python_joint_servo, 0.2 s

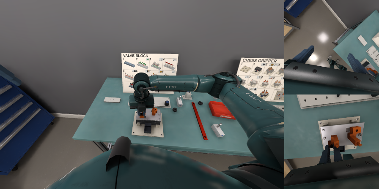R joints 76 28 -87 108 -103 91 -93, 395 -62 962, 0 0 -100, -12 -99 0, 13. L joints -3 119 17 111 -69 81 -133, 403 400 1210, 24 8 -97, 34 -94 0, 110. Torso joints 465. Base. Head -10 45. Camera 109 -14 1396, 70 -12 -71, -17 -98 0
right.servo_j([1.318, 0.482, -1.513, 1.889, -1.799, 1.581, -1.620])
right.gripper.move(0.013)
left.servo_j([-0.044, 2.068, 0.289, 1.932, -1.209, 1.414, -2.329])
left.gripper.move(0.110)
torso.move(0.465)
base.move(0.000, 0.000, 0.000)
head.move(-0.176, 0.785)

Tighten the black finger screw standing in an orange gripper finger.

right.servo_j([1.308, 0.482, -1.501, 1.890, -1.806, 1.590, -1.456])
right.gripper.move(0.000)
